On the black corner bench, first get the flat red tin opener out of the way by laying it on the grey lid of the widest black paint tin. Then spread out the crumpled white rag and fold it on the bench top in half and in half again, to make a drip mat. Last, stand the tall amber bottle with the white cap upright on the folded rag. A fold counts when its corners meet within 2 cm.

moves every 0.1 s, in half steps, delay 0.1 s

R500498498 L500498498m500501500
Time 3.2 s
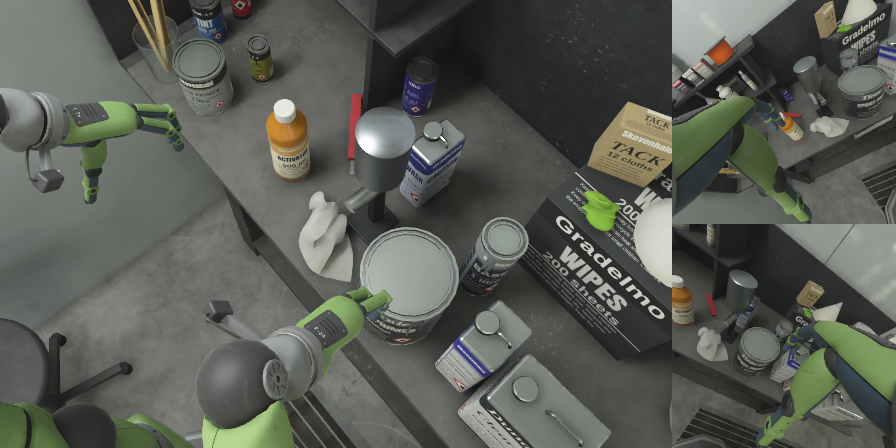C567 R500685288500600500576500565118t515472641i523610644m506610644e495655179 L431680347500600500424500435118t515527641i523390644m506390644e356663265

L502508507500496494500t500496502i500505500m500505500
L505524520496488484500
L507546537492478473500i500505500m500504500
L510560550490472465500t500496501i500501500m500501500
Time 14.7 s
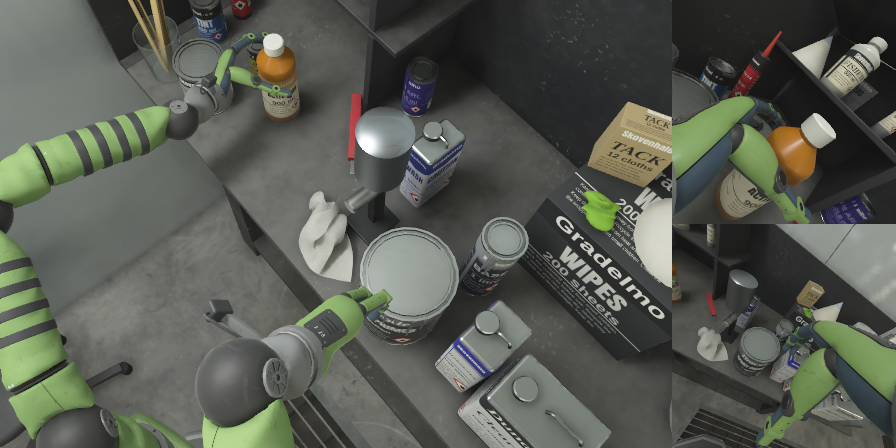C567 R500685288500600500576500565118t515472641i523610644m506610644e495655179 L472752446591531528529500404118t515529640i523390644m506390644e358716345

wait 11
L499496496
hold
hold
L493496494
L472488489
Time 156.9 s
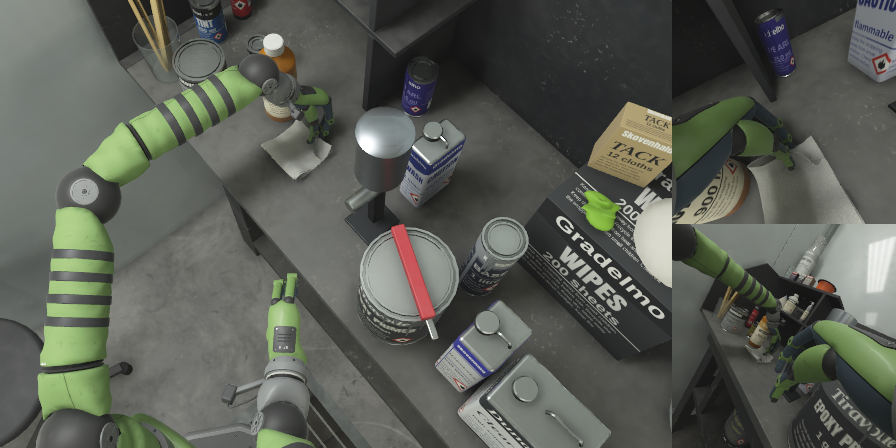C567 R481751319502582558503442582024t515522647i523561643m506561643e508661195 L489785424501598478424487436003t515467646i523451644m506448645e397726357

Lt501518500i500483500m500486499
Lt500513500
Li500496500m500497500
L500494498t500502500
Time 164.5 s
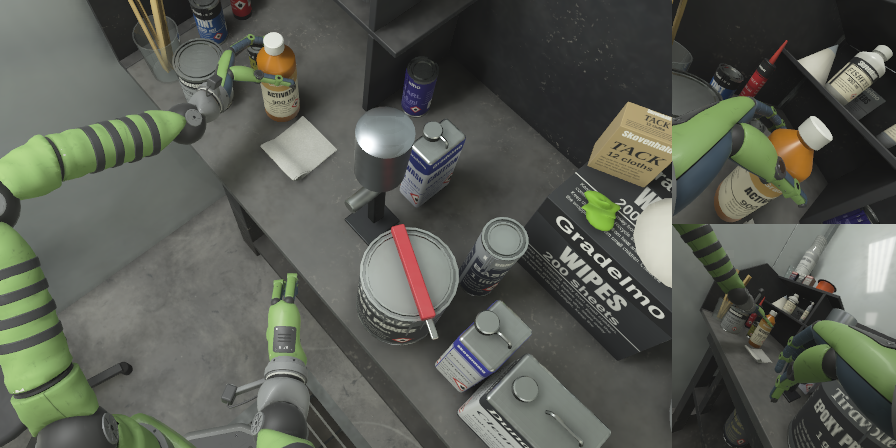C567 R481751319502582558503442582024t515522647i523561643m506561643e508661195 L471751446588531536538500407088t515516643i524414644m506413645e370699340

Lt500479508i498517498m500512498
Lt500467507i498524496m500516497
Lt500465504i498524496m499515497
Lt501468503
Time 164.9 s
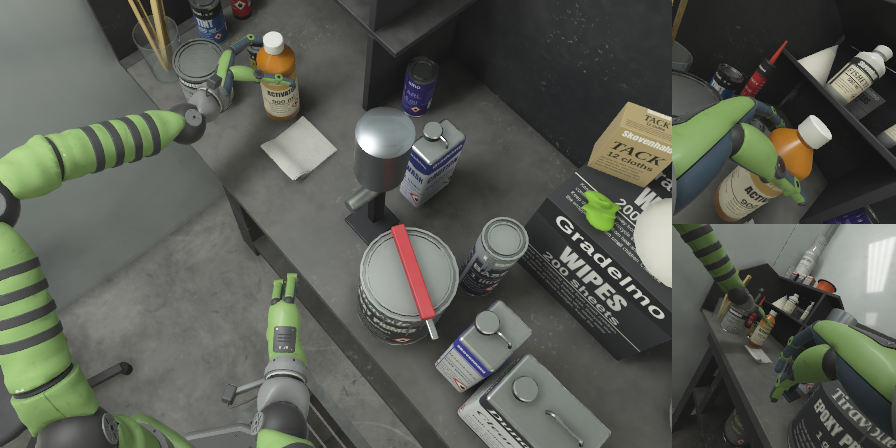C567 R481751319502582558503442582024t515522647i523561643m506561643e508661195 L471751447588531536538500407081t515510646i523415644m506414644e370699340

hold
hold
L500482498e496498499
L501466494e494492492
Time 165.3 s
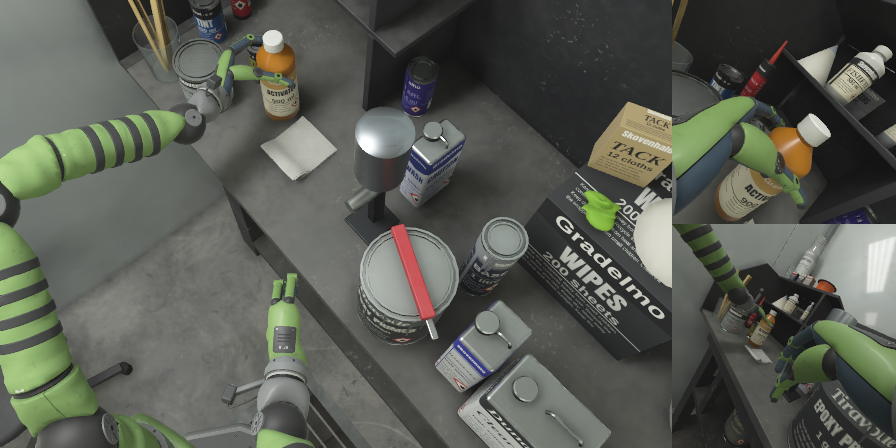C567 R481751319502582558503442582024t515522647i523561643m506561643e508661195 L471751446588531536538500407086t514513644i523413645m506412645e370699340

L506444483e494480484
L515432467t505465506i499526495m501518496e498466475
R500496494 L525440442
L534462424
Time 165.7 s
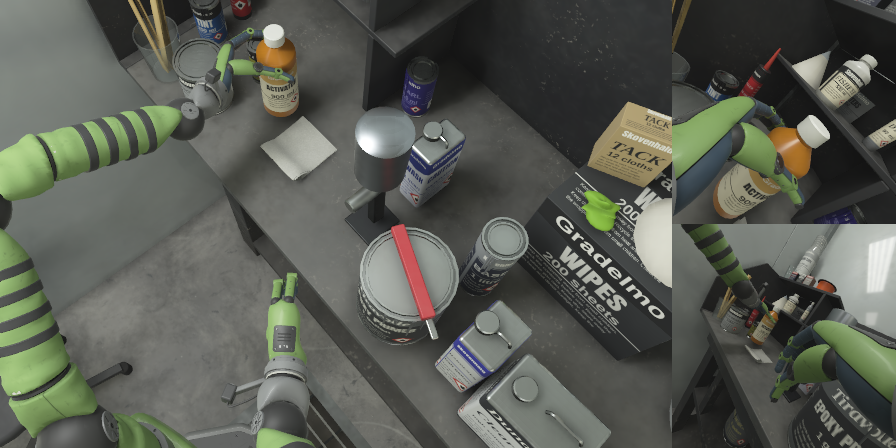C567 R481751319502582558503442582024t515522647i523561643m506561643e508661195 L473742443588531536538500408086t512512644i523412645m506411645e369696337

L540482413
L541494411
L537502419
L532510430t505465505m500518495e513486491
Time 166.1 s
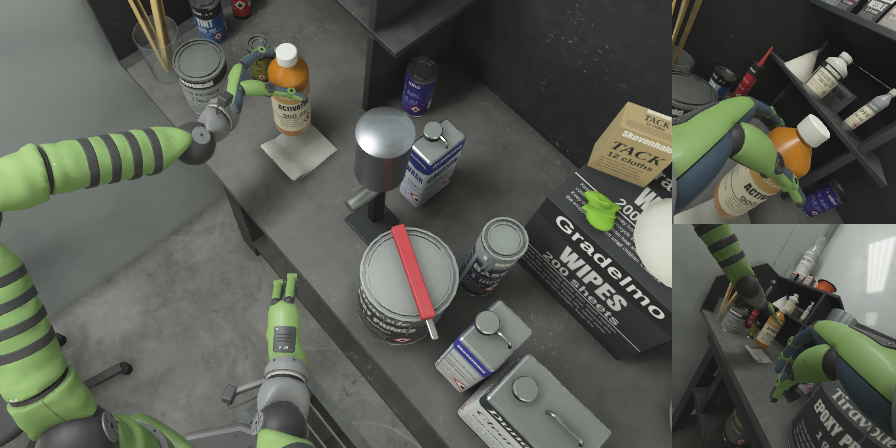C567 R482751319502582558503442582024t515522647i523561643m506561643e508661195 L480740428588531536538500408085t513511644i523412645m506411645e370689332

L520516452e510498500
L511518472e504506507
L503512488e502508509
hold
